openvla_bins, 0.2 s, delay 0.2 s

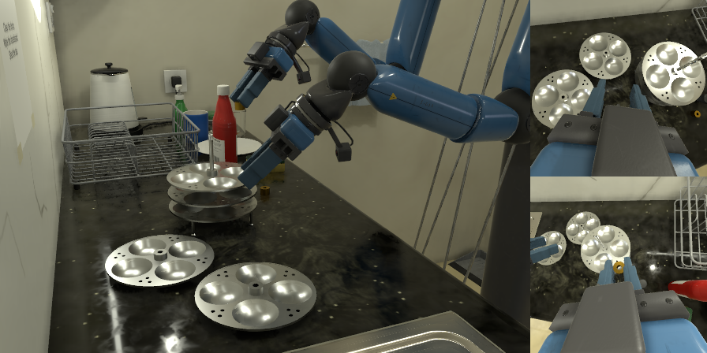R -49 -162 1008, -58 80 -15, -57 -27 78, 21. L -25 -6 800, -70 66 26, 5 -32 95, 46. Base. Camera 403, 0 -95 -32

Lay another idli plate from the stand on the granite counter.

140 151 158 128 136 130 34 125 115 157 127 137 131 125 128 128 128
